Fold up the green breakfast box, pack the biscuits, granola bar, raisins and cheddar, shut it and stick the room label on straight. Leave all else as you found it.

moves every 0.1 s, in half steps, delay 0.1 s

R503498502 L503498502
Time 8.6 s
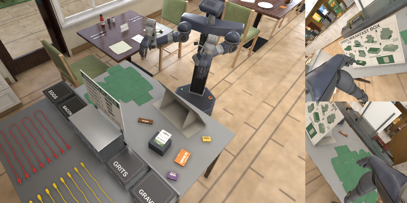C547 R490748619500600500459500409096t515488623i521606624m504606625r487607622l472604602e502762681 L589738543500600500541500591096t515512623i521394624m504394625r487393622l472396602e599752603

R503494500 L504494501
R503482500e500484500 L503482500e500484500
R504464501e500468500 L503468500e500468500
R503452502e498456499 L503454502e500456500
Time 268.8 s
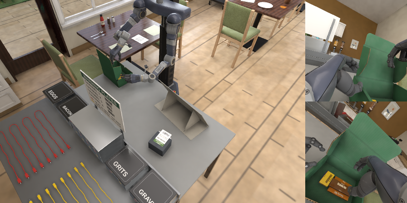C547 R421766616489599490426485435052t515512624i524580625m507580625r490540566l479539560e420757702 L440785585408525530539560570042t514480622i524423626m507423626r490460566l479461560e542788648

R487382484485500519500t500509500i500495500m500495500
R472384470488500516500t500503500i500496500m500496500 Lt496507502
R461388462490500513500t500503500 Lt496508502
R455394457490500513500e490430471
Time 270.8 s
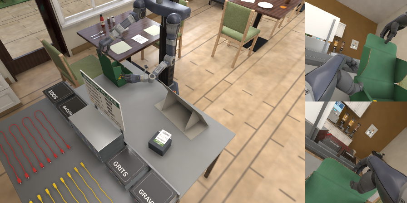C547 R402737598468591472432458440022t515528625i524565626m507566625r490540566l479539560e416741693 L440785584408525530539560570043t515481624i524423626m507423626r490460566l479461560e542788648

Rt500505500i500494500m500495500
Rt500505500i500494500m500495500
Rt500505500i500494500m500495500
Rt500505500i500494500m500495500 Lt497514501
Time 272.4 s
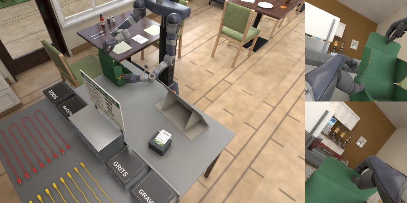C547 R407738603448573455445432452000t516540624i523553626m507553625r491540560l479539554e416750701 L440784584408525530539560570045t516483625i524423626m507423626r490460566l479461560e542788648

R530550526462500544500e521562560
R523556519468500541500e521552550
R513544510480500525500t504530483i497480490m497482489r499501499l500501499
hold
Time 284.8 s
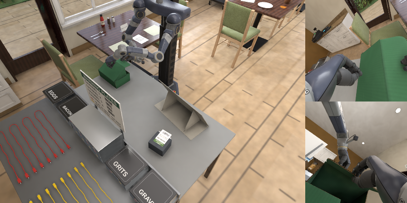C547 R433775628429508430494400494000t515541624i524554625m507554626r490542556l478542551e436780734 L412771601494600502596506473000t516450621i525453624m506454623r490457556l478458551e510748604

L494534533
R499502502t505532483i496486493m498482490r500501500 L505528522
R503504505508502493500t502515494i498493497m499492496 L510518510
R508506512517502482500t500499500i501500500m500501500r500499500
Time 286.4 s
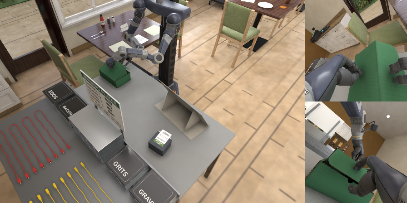C547 R435785630442559444458419459051t515515624i524578625m506584624r490541564l479539558e441782741 L412778607493600502596507473000t516450621i525453624m506454623r490457556l478458551e512753607

Rm500496501l500500501
R501486506m500498500
R503466510500496500500i500499500
R509470515
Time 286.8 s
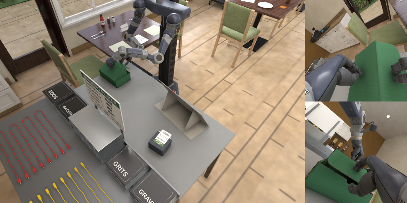C547 R435784630442559443458419458047t515516624i524577625m506578625r490541566l479539559e440782741 L412778607493600502596507473000t516450621i525453624m506454623r490457556l478458551e512753607

R519492521i500501500
R519510518i500501500
R511518509498500503500
R498520499
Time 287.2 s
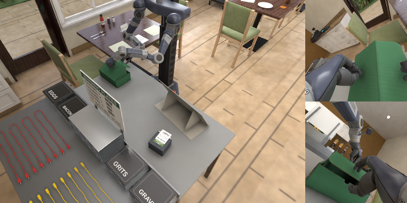C547 R438782634443559442459419458047t515516624i524578625m506578625r490541566l479539559e438781743 L412778607493600502596507473000t516450621i525453624m506454623r490457556l478458551e512753607

R489520491498500503500
R486516486495500503500e507504498
R482512483493500505500
R482510481495500506500
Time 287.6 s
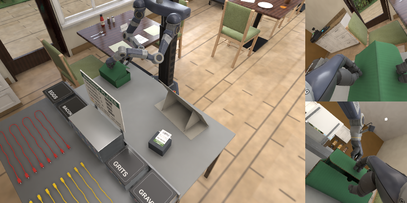C547 R435787631441554440462416461046t515516624i524578625m506577625r490541566l479539559e438781742 L412778607493600502596507473000t516450621i525453624m506454623r490457556l478458551e512753607

R481506479496500505500
R479504481498500503500m500502500
R481502482498500503500
R487500487m500502501
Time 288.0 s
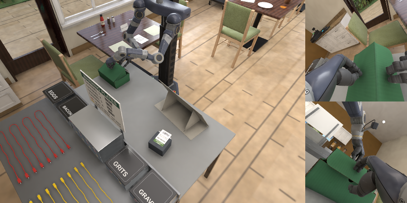C547 R431788627439551439464414463046t515516624i524577625m506577625r490541566l479539559e439781740 L412778607493600502596507473000t516450621i525453624m506454623r490457556l478458551e512753607

R494500495m500502501
L503500502
hold
hold
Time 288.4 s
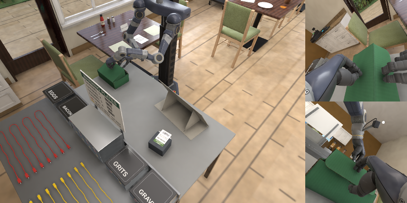C547 R429788626439551439465414464046t515516624i524578625m506577625r490541566l479539559e439781739 L412778607493600502596507473000t516450621i525453624m506454623r490457556l478458551e512753607

L509488489500498500500
L521470471
L536466445501494506500t502484491i495508496m499505496r500501501l501501501
L551476423503486512500t499511502i499488502m501485502r500501502l501502503
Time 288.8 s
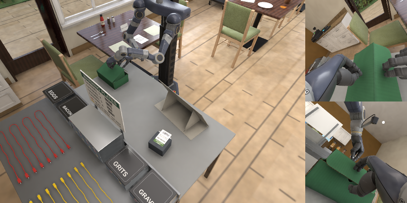C547 R429788626439551439465414464048t515516624i524578625m506580626r490541566l479539559e439781739 L416773600492600502596508475000t516450621i525452624m505454623r490457556l478458551e515753604

L562490409505480517500t499533504i501469502m501466504r500502505l501502507
L564498403505478517500t500533505i501471502m501470504r500502508l500501504e566524491
Rm500498500 L549506422515474510500t499512502i499497499m500497500l500501502
L526512452528470500500t500504499i498501498m500502498r500500504l500500502
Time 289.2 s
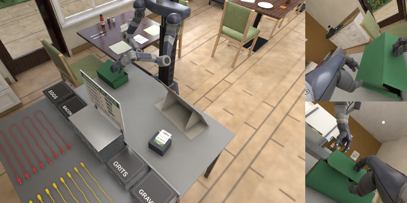C547 R429787625439551439465414463048t515516624i524578625m506580626r490541566l479539559e439781739 L428773581481598506598520493037t515478625i525426627m506426626r490460564l478460556e528758603

R503484502506502492500 L507518472537468496500t500509499i499494499m500494499r500500502
R506462502515504481500t500498500i500502500m499500500 L499518482538470494500t500520500i499480500m500480500
R503438500524504473500t500492500i500508500m499507500 L498518486539470493500t500525500i500476500m500475500r500500501l500500502
R495422496528502471500t500497500i500503500m500505500e506504454 L500516487539470493500t500525499i500476499m500474500
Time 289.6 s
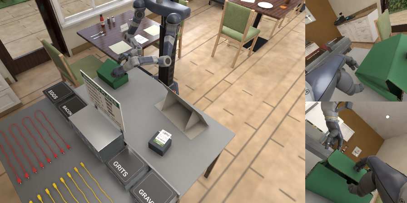C547 R430783626443561445456421458049t515515624i524579625m506579626r490541566l479539559e441782739 L429776577481594526597515517058t515490625i524416626m506416626r490460566l478460558e527758603

R489418488531500468500t500493500i500507500m500509499e459480416 L500518487538472494500t500519498i500483499
R486420479533500465500t500487500i500513500m500514499e430452386 L498518486535472495500t500510498i500491498
R486418469533498465500t500493500i500507500m500505500e427428370 L500518487535472495500
R488412460533498465500t500489500i500510500m501508500e438408366 L502518488538472494500m500499500
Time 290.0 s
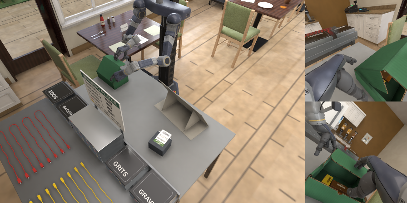C547 R428766623461584462439446442074t515503625i524592626m506593625r490541566l479539559e436778723 L428780575477585548591502540096t515512623i524396625m506395626r490460566l478461560e525758604

R489414450532500466500t500486498i500511499m501512500e457398368 L502518491535474495500
R487422439532500466500m500513500e477394382 L501518493529476495500
R489440440526500470500i500506499e493404405 L496520499524482496500t500499501i500498500m500501500
R495460455520500478500i500504499 L488524511515490497500
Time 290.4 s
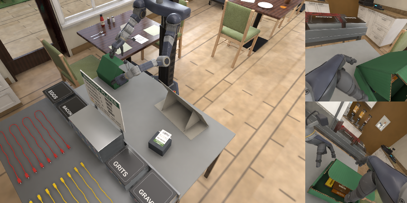C547 R426750611484598485430478432096t515490623i524603625m506605625r490541566l479539559e426757695 L428784573469572562582487556096t515512623i524397625m506394626r490460566l478460560e524759604

R497480475511500486500t500499500 L489522517507496498500
R497492490i500501500 L496510512
hold
L500498503
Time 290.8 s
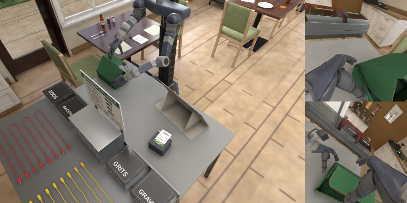C547 R426746606493599493429490431096t515488623i524606624m506606625r490541566l479539559e427747685 L426787575468569565580483557096t515511623i524395624m506395626r490460566l478460560e523760606

hold
hold
hold
L499496504
hold
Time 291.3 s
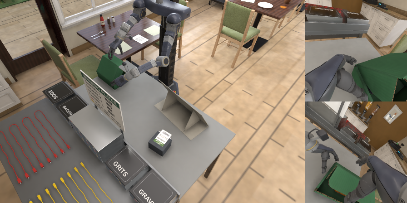C547 R426746606493599492428489431096t515488623i524606624m506606625r490541566l479539559e427747686 L426788575468569565580483557096t515511623i524395624m506395626r490460566l478460560e523760606

hold
hold
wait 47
R495510496508498493500t500506502i500495501m500495500 L494504508502498501500t500498501i500502501m500502500
R489524491515498484500 L487508513502496501500t500497501i500503501m500504500
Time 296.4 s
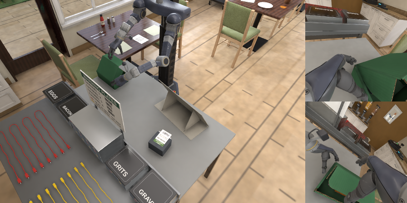C547 R426746606493599493429490431096t515488623i524606624m506606625r490541566l479539559e427747686 L425787575468569565580483557096t515511623i524395624m506395626r490460566l478460560e523760606

R484534485523498477500i500496500m500495500 L487512513501498498500t500494502i500505501m500501500
R482538483526498474500t500505501i500503499m501500500 L494514511501500498500t500497500m500502499
R484538485523498477500t500511502i500501500m500497501r500500498l500501499 L501514508t500494501m500503500
R487534487518498481500t499500500i500505499m500499500r500499500l500500501 L504514508501502498500t500486503i500505502m500508501r500500497l501500498
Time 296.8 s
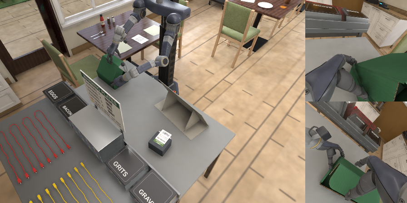C547 R423754603510599510430514430089t515496625i523597627m506602625r490541566l479539559e428743682 L423791577467568566579482558092t515507624i524400626m506398625r490460566l478460560e522760607

R492530491513498487500t500505501i500501500m500495500r500500499l500500499 L505508507t500498500i500503500m500504500r500501500l501500500
R492530497506500492500t500510501i500497501m500492500r500500497l500500497 Li500499500m500500499r500500501
R500530503t501514501i500495501m500492500l501500497 L502506507i500496499m500499500
R507530511499500502500t500493499i500504499m500503500r500500502l500500502 Lt498494501i499498499m500504500r500499500
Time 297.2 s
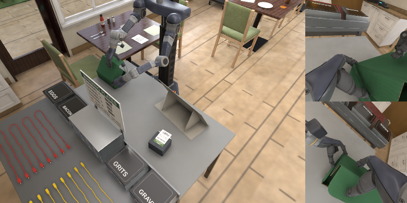C547 R422762601519596519432527431073t515506627i523595627m506593626r490540562l479539557e430741680 L424792578468568567580481557090t517506624i524401626m506401625r490460566l479461559e522761607

R513532516493500509500t500485497i501506498m500507500r500500502l500500502 Lr500500498l500500499
R516534518485500516500t500483496r500500502l500500502 Lt498492502i500502501m500506500r500500497l500500498
R518536519478500521500t500489497i500501499r500500501l500500501 Ll500500498
R515538517474500523500 Lt497493501l500500498
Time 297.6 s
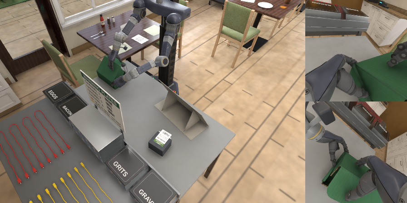C547 R424769604511599511431516430094t515491624i524600626m506600626r490540565l479539559e430749684 L424792578469568567580481557087t518505625i524401627m506405625r490460564l479460558e522761607

R508536512476500524500 L501504506500500500500t497492501i500501500r500499498
R502534507478500521500t500507501i500497500m500497500e504544544 Lt497491501m500505500l500500499
R499528502479500519500t500514504i500496501l500500499e503536538 Lt497490501i500502500r500499498l500500499
R496522499479500519500t500515504m500497500r500500498l501500498e507532533 Lt497488501i500503500m500507500l500499498
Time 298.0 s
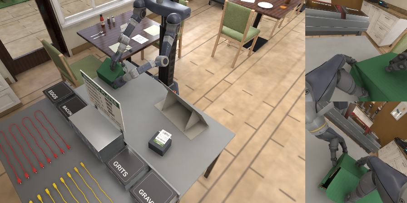C547 R425776605494600494430491429094t515489623i524598626m506598626r490540566l478539560e431762695 L424792578469567567580480557085t518504625i524402626m506404625r490459562l479460556e522761607

R494516495485500516500i500498501m500498500r500500497 Lt497487502i500503501r500500498
R492512494488500511500t500508501i500498500l500501498 Lt497485501i500504501m500508500l500499498
R492510494491500508500 Lt498484501i499505501m500509500r499499498
R492506494495500506500 Lt498484501m500510500r499499498l500500498
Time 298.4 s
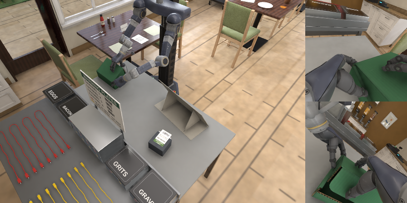C547 R423779603484597483432476431083t515497625i523595626m506596626r491540563l479540557e432767700 L424791578469567567580480557083t518502625i524403627m506405625r490459560l478459554e522761607

R494504498498500503500m500499500 Lt498483501i499506501r500499498
Rt501506501 Lt498486501i500505501r500499498l500499498
Ri500499500m500499500 Lt497489501i500503500m500507500r500499498
Rm500499500 Lt497491501i500502500m500506500
Lt497492501i500501500
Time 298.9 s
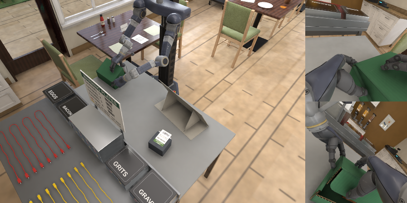C547 R423780602482597482433474431082t514498625i523594626m506595626r491540563l478540557e433768701 L424791577469567567580480557080t518500625i523404627m506406625r490457557l478458552e521760607

Lt497493501m500505500r500500499
Rm500499500 Lt497494500i500501500
hold
Rt501506501 Lt498493500
Lt497494501
Lt497497501i500499500m500503500
Lt497498500r500500501l501501501
Lt497498500i500499500m500502500r500501503l501501502
Lt498494500i500501500m500504500
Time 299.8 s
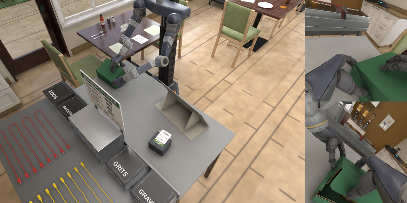C547 R423780602482597482433474431081t514498625i523594626m506594626r491540563l478540557e433768701 L424792578469567567580480557082t518501625i524403626m506405625r490457556l478458552e521761607

Lt498495501r500500501
Lr500500499
Lt497497500
Li500499500r500500501
Lt497496500i500501500
Lt498497501i500500499
Lt498498501i500499500m500503500l500501501
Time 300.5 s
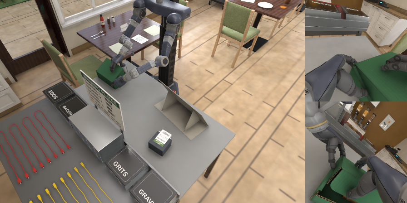C547 R423780602482597482433474431080t514498625i523594626m506594626r491540563l478540557e433768701 L424792578469567567580480557082t518502625i524403626m506405625r490458559l479459553e522761607

Lt497499500r500501501l500501502
Li500499500m500502500r500501502
Lt498496500i500502500m500504500
Lt498494501m500505500r500500499l501499499
Lt498495501m500504500
Lt498497500
Lt497498500i500499500m500503500
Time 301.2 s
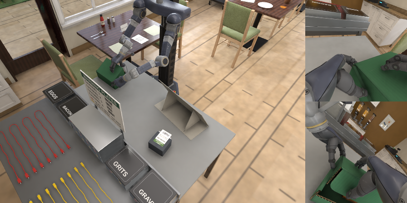C547 R423780602482597482433474431080t514498625i523594626m506594626r491540563l478540557e433768701 L424792578468567567580480557083t517502625i524402626m506405625r490459561l479460555e522761607

Lt497499500r500500501l500501501
Lr500500502l500501502
Lt498500500i500499500m500502500
R499500502 Lr500500502l500500502
R500506503502498497500 Lr500501502
R503514505505496494500 Lt498499500
R507516508504496495500 Lt498498500i500501500m500503500
R507514511504498495500t501505500
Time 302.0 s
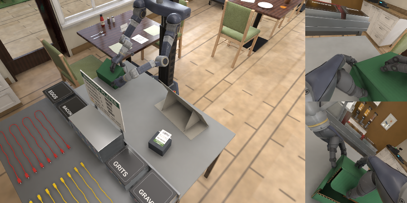C547 R423782603485597483433477429080t514499625i523594626m506594626r491540562l478540557e433769702 L424792578468567567580481557084t518502625i524401626m506405625r490460563l478460557e522761607

R508512512510500490500t501503500i500499500m500501500 L501502506r500499499
R510510513518500484500t501495500i500505500m500505500r500500502l500500501 Lt498499500
R514510514519500482500t501491499i500506500m500507500l501499503 Li500499500m500502500
R518514517517500485500i500505500m500504500 Lt498499500r500500501
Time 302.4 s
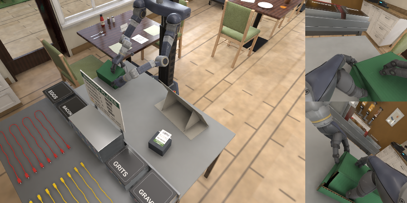C547 R425784605491599490432486428085t515498625i524598626m506599625r491540563l478540557e433768701 L424792578469567567580480557083t517502625i524402626m506406625r490459563l479460557e522761607

R516518518510500490500t500494498i500506498m500505500r500500502l500500501 Lt498499500
R516520518l500500501 Ll500501501
R513520516501500498500 Lt498499500r500501501
R510518513500500500500i500503499m500497501
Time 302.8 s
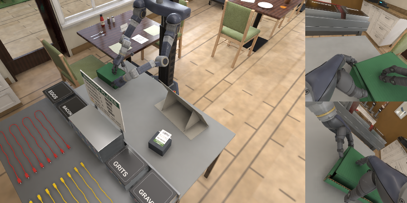C547 R428787608497600497432496427096t515489623i524605625m506610625r491540566l479539559e434768700 L424792578469567567580480557084t517503624i524401626m506406625r490459563l478460557e522761607

R507514511499500502500i500501500m500496501
R505512507m500495501 Lt498500500
R503510505m500493501
R502506504501500498500m500491502 Lr500500501l501500501
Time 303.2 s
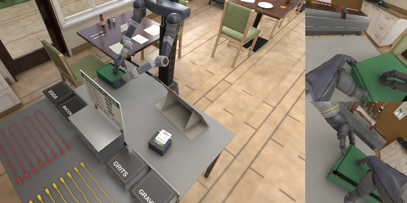C547 R429789610496600496432494427096t515488623i524606624m506612624r491540566l479539560e435770703 L424792578469567567580481557084t517503624i524401626m506406625r491460564l478461558e522761607

R503494505501500498500m500490502
R505478507499500502500m500490502
R507456508492500507500m500493502e490492497
R505448509490500510500m500502500
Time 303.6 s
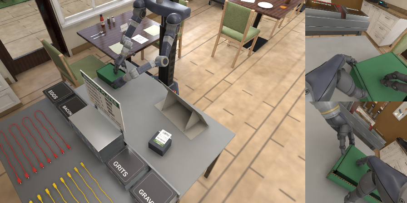C547 R430788610495600495432493427096t515488623i524606624m506603626r491540566l479539560e435771703 L424792578469567567580480557085t517504624i524401626m506406625r491460565l479461559e522761607

R504466508493500505500m500504499
R502488504m500504499
hold
hold
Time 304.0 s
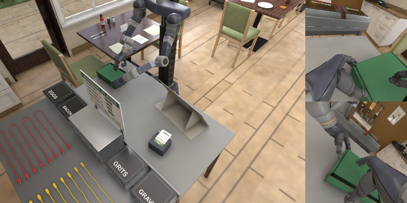C547 R430781611491599490432487428096t515488623i524606624m507605625r491540566l479539560e433770703 L424792578469567567580480557085t517504624i524401626m506406625r491460565l479461559e522761607

hold
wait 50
R487492526495494503500t500509501i500493501m500496500 L501490496m500501500
R472484554491490505500t500517501i500485501m500488500 L503476487t498494500i500503499r500500501l500500501
R457478583486486504500t500516501i500486501m500488500 L511454483t499488500i500510499
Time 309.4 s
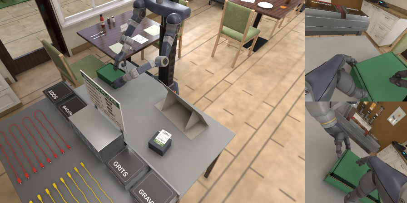C547 R429780613490599489434485427096t515491623i523604625m507605625r491540566l479539560e433771705 L424791577469567567580480557085t516504624i524401626m506406625r491460565l479461559e521760607

R449474600484482508500t500513500i500489500m500488500 L528438484t499494500i500511500m500499500
R447472606483480509500t500514500i500489500m500488500e537544614 L554424500t500495500i500505500
R448470607481478508500t500514500i500489500m500488500 L576420517496502499500t500493500i500508500e556512491
R445470607481478508500t500512500i500489500m500488500 L593432531482508496500t500488500i500512500e567520497
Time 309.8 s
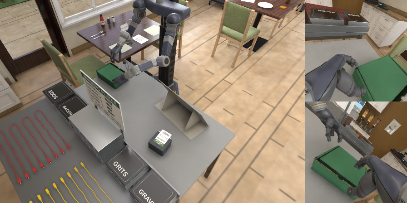C547 R418775632487596476445473421062t515510624i523586626m507588625r491540566l479539560e438781727 L430779574468568567580481557071t515495624i524412625m506406625r491460566l479461560e525759604

R443470608483480509500t500508500i500488500m500488500 L601446540467514494500t500489500i500512500e566524504
R440472608484480508500t500502500i500494500m500490500 L602460543456518491500t500490500i500512500e564522510
R441474606484480508500t500502500i500495500m500495500 L600468544452520490500t500491500i500512500e560518512
R441474606483478509500i500497499l500500499 L600470544452522490500t500491500i500507500
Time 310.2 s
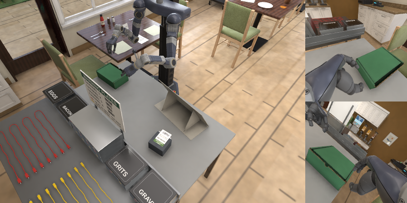C547 R406768654487591460459458419035t515522624i523572626m507573625r491540566l479539560e453786743 L451767581476582552583490554051t515482624i524426625m506406625r491460566l479461560e540764605

R442476605483478509500t500510498i500493499m500496499r499500498l500500498 L602470543450522489500t500492500i500505500
R442474605484478508500t500502500i500498500m500498500r499500500l500500499 L603470541449520490500t500499499m500504500
R445476604484478508500t500499500i500502500m500499500l500500501 L600472541449520490500t501488497i499509498m500512500r499500498l500499498
R447476601484480508500r500500501l500500501 L597476542452520490500t500498500i500501500m500507500r499500500l500499500e555510521
